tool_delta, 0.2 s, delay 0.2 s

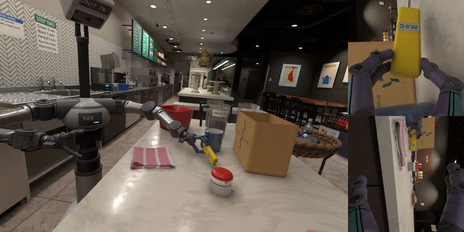R -322 255 545, 98 10 17, 10 -99 2, 83, tips 0 -50 96, 8 49 97, -8 49 97. L 148 258 598, 71 19 -68, -10 98 16, 26, tips 0 19 95, 8 -18 97, -8 -18 95. Camera 1176, 2 22 97, 100 -8 0

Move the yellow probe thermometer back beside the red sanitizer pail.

R500500500t500500500i500500500m500500500 L513500492497516497485t500470483i500525487m500524490
